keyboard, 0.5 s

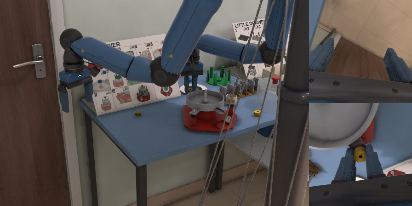R 150 662 1581, 0 100 -1, -99 0 -17, 22. L -269 572 1251, 0 100 0, -65 0 -76, 94. Base. Camera 749, 0 42 91, 100 1 0

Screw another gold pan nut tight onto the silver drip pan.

R> e62 x22
